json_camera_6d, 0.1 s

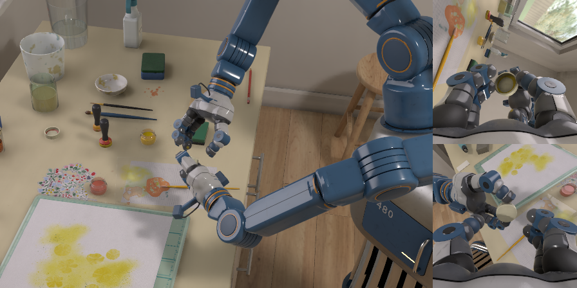R -39 -3 1572, -39 91 -15, -74 -21 64, 60, tips 0 -42 116, 15 41 117, -15 41 117. L -61 49 1557, -49 -54 68, -35 -60 -72, 29, tips 0 28 116, 15 -21 117, -16 -26 118. Camera 1142, 5 -78 -63
{"right": {"position": [-0.039, -0.003, 1.572], "rotation": [-0.548, -0.355, -0.757, -0.742, -0.212, 0.636], "gripper": 0.060, "thumb": [0.000, -0.042, 0.116], "index": [0.015, 0.041, 0.117], "middle": [-0.015, 0.041, 0.117]}, "left": {"position": [-0.061, 0.049, 1.557], "rotation": [-0.795, 0.598, -0.105, -0.353, -0.596, -0.721], "gripper": 0.029, "thumb": [0.000, 0.028, 0.116], "index": [0.015, -0.021, 0.117], "middle": [-0.016, -0.026, 0.118]}}

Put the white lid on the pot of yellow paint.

{"right": {"position": [-0.043, 0.010, 1.570], "rotation": [-0.551, -0.356, -0.755, -0.737, -0.218, 0.640], "gripper": 0.055, "thumb": [0.000, -0.039, 0.116], "index": [0.015, 0.037, 0.117], "middle": [-0.015, 0.037, 0.117]}, "left": {"position": [-0.060, 0.049, 1.557], "rotation": [-0.795, 0.598, -0.105, -0.353, -0.596, -0.721], "gripper": 0.014, "thumb": [0.000, 0.024, 0.115], "index": [0.015, -0.021, 0.116], "middle": [-0.014, -0.022, 0.117]}}
